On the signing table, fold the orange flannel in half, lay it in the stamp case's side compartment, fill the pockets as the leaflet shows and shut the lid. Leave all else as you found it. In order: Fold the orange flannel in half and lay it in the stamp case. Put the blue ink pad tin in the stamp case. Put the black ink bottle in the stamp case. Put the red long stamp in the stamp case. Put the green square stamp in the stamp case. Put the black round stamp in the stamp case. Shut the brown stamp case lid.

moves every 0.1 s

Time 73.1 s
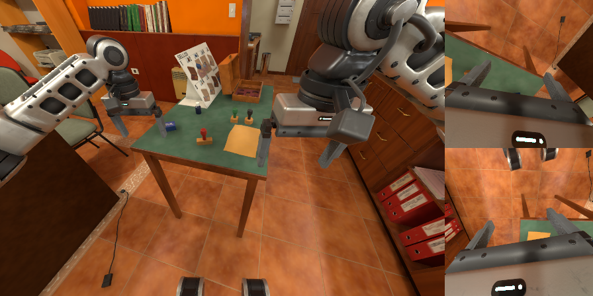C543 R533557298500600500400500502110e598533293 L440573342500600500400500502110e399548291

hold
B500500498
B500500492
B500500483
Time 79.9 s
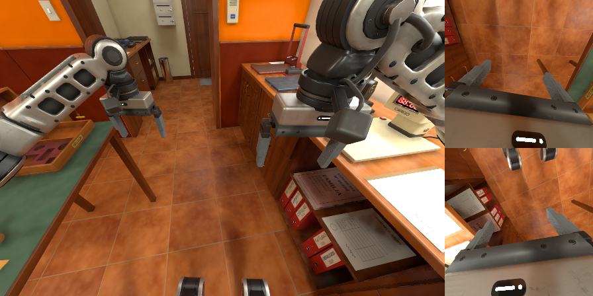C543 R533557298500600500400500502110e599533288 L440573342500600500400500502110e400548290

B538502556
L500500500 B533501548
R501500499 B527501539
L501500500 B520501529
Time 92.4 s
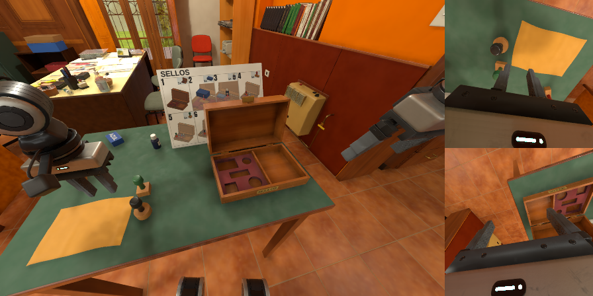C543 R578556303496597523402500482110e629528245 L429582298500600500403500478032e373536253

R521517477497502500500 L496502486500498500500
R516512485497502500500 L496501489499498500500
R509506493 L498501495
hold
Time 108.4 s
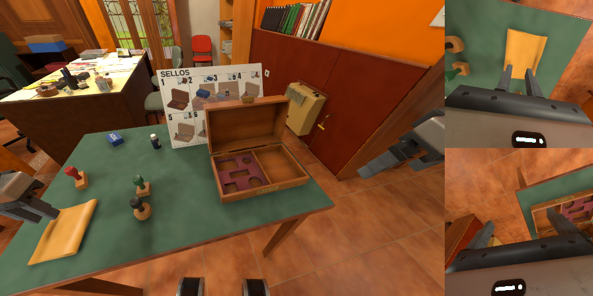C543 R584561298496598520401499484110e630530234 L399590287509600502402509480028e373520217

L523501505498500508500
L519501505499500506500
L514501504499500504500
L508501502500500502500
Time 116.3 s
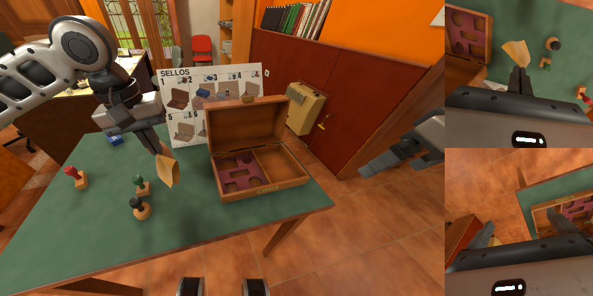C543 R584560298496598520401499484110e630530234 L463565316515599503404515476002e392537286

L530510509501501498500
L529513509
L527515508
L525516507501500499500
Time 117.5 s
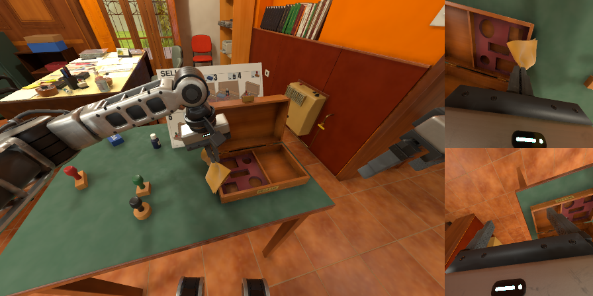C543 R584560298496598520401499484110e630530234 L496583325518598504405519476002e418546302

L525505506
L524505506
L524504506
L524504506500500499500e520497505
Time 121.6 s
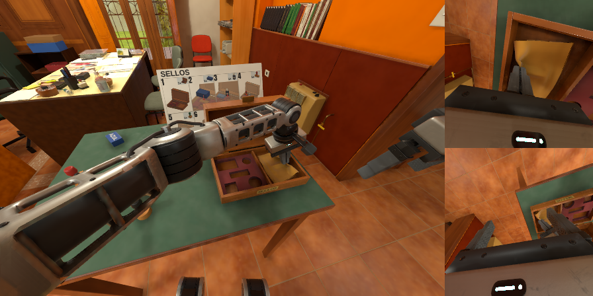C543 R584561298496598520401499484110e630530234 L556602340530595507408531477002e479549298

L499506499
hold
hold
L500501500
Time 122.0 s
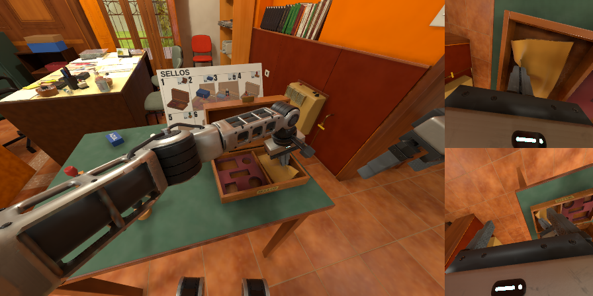C543 R584561298496598520401499484110e630530234 L556604340530595507408531477002e478550298

hold
hold
hold
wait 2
L499501500
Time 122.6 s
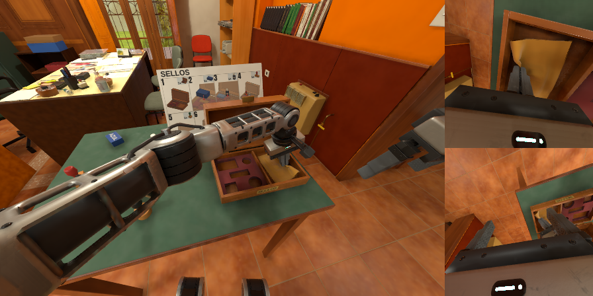C543 R584561298496598520401499484110e630530234 L556604340530595507408531477002e478550298

L497501499500500500514
L496501498500500500507
L497501498500500500514e495498504
L499502500
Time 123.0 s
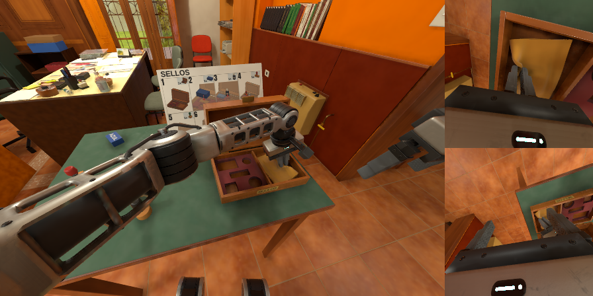C543 R584561298496598520401499484110e630530234 L555604339530595508408531477017e476550299

L499501500500500501505
L500501500
L500500500
L500497500
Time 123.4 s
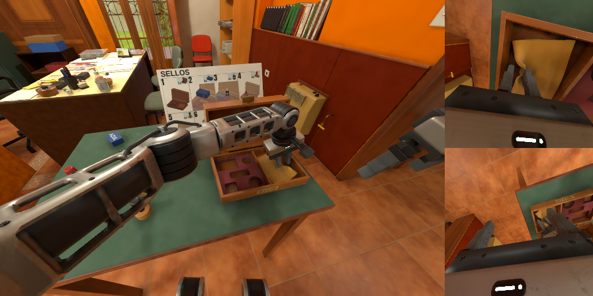C543 R584561298496598520401499484110e630530234 L555604339530595508408531477022e476550299

L500494499
L499490499
L498487500
L497486500
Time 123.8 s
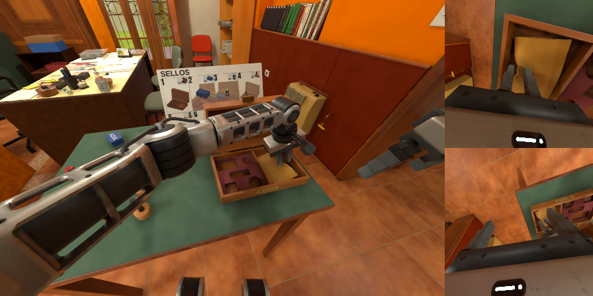C543 R584561298496598520401499484110e630530234 L555600339530595508408531477022e475548300

L495487499
L493487499
L490487499500500501500
L485488497499500503500
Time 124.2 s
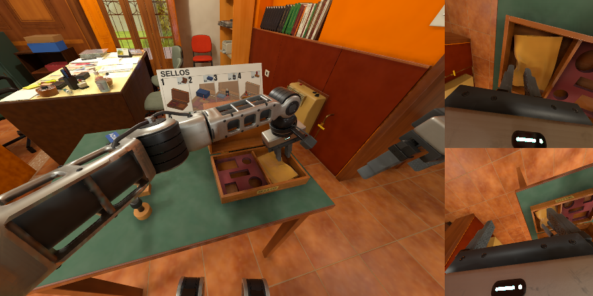C543 R584561298496598520401499484110e630530234 L552594339529595508407530477022e471546302

L479488495498500504500
L472488493498500506500
L467489492498500508500
L463490491497500510500
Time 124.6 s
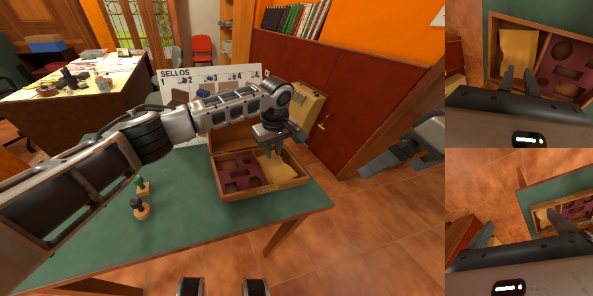C543 R584561298496598520401499484110e630530234 L540589336521598506405522476022e463545305

L460491490497500511500e476491506
L465492491498500509500
L473493493498500507500
L486497495
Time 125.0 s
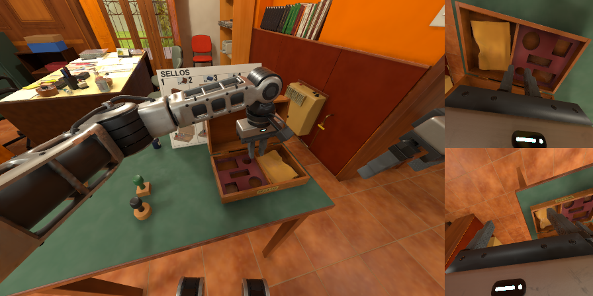C543 R584561298496598520401499484110e630530234 L526585332508600503403509476022e454542307

hold
hold
L500500500
L498500500
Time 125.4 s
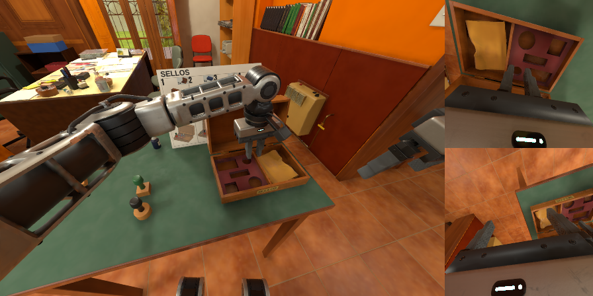C543 R584561297496598520401499484110e630530234 L524585332507600502403507476022e453542307

L490499498500501501500
L480498495
L467497493500502502500
L458496491500503502500
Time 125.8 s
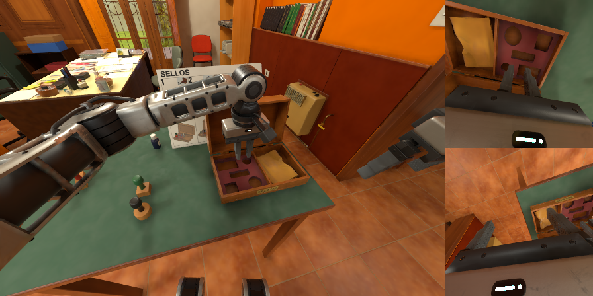C543 R584561298496598520401499484110e630530234 L514584329505600502403505478022e445543308

L456496491500504502500
L457496491500504502500
L458496491500504503500e463495494
L459496491501505502500e461489492
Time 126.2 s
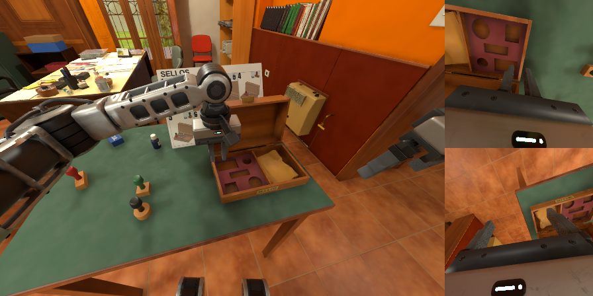C543 R584561298496598520401499484110e630530234 L495582325502600503401503484022e428543306

L460497491501505502500e462486490
L460497492500505502500e463492487
L461497494500505502500e465497485
L462499495501506501500e466498483
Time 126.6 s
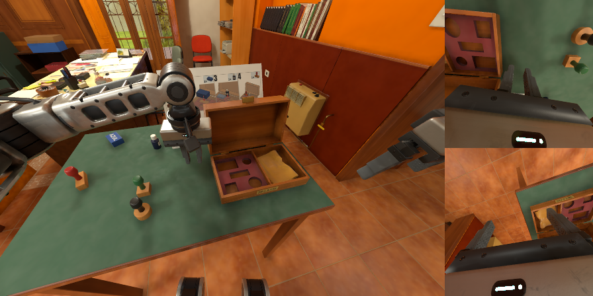C543 R584561298496598520401499484110e630530234 L478581322501600504400501492022e411539300

L463499496501506501500
L463498497501506501500
L463499500501507501500
L462500505501507501500
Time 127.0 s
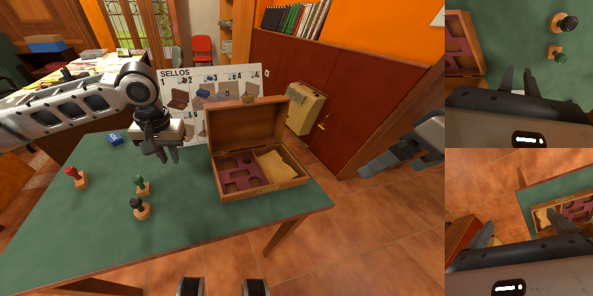C543 R584561298496598520401499484110e630530234 L462580322500600506400500502022e398538291

L461501510502508501500
L461502514502509500500
L461502517502509500500
L461502519502510500500
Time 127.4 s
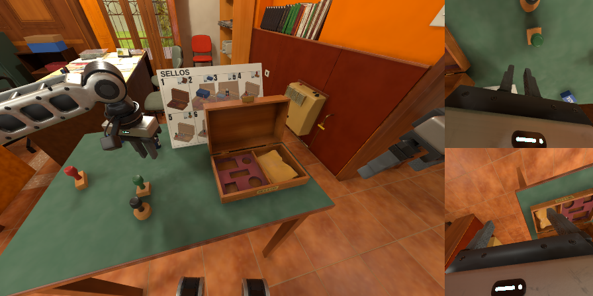C543 R584561298496598520401499484110e630530234 L445581328501600509401500516022e388538281

L461502520502510500500
L461501521502510500500
L461500522502510500500
L462501522502510499505e493495490
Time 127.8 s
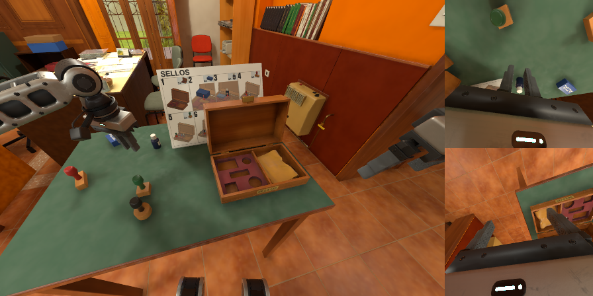C543 R584561298496598520401499484110e630530234 L428582337504599511405500530022e382538275

L462501521502509499500
L463500520502509500515
L464502519502509500500
L465505520502508500515
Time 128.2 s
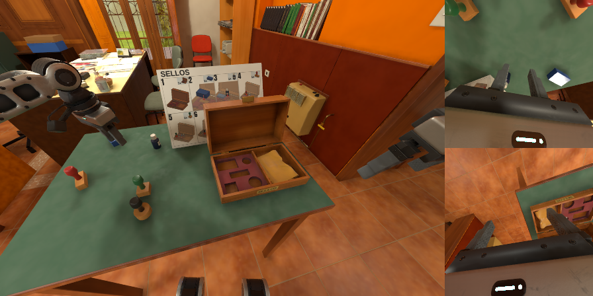C543 R584561298496598520401499484110e630530234 L411582346507599513410500543054e381537272

L465506521502508499500
L466506522502509499515
L467507523502509500500
L467509524502508500514
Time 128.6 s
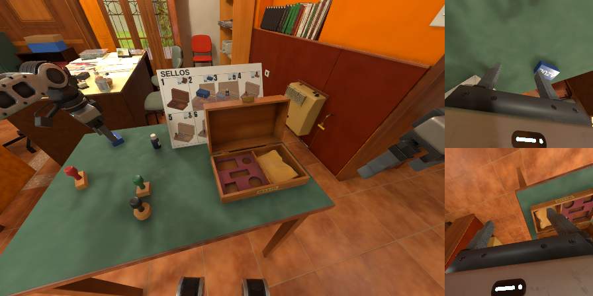C543 R584561298496598520401499484110e630530234 L397585356510598514416500554084e383538275

L467509525502508499500
L468509524502508499507
L475507520502506500500
L483504515502504500500
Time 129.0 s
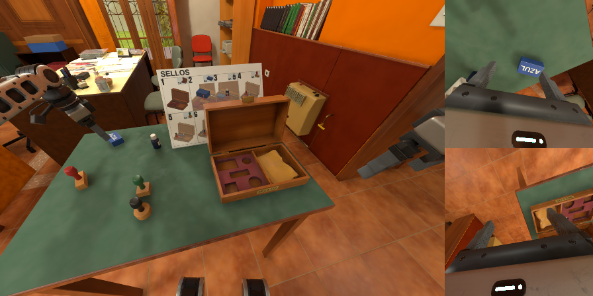C543 R584561297496598520401499484110e630530234 L384589365513598515422501562092e390539284

L491501508
L497501503
hold
hold
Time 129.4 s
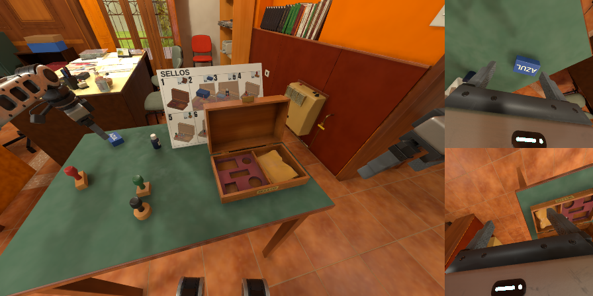C543 R584561298496598520401499484110e630530234 L383589366513598516422500563092e393539287

B501500500
B509500500
B521500500
B528500500
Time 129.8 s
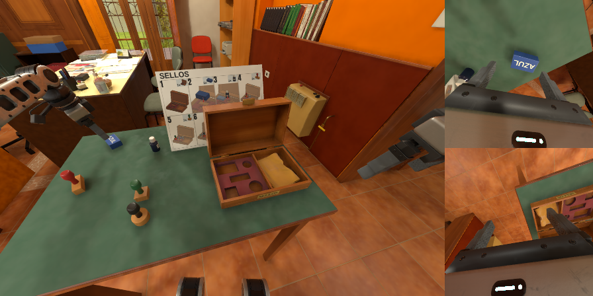C543 R584561298496598520401499484110e630530233 L383589366513598516422500563092e393539286

B524500500
L500499499500501500500
hold
hold
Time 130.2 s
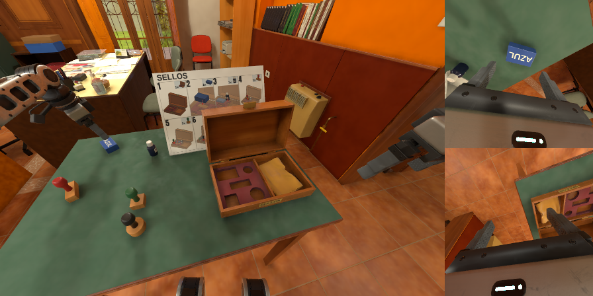C543 R584561298496598520401499484110e630530235 L383589366513598516423500564092e393539288

hold
hold
hold
L500504500
L500509501500501500500
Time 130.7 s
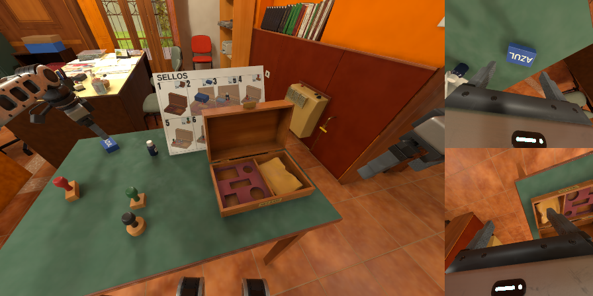C543 R584561298496598520401499484110e630530234 L383590366513598516423500564092e393539287

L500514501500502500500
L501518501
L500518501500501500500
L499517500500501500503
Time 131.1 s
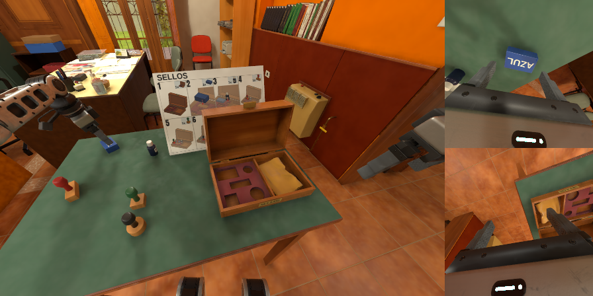C543 R584561298496598520401499484110e630530234 L383597366514598515424500566092e394542288

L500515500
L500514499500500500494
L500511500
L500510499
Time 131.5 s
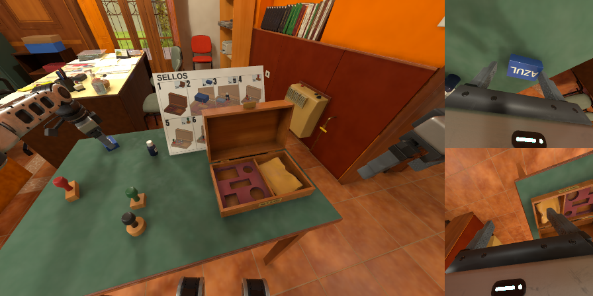C543 R584561298496598520401499484110e630530235 L383602367513598517425499566087e395544288

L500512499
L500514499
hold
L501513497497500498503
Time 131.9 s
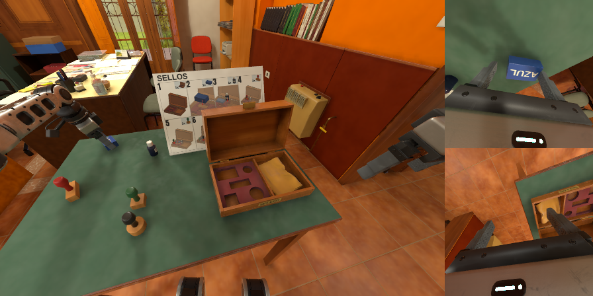C543 R583561298496598521401499484110e630530235 L382602368512598518424497565087e394544288

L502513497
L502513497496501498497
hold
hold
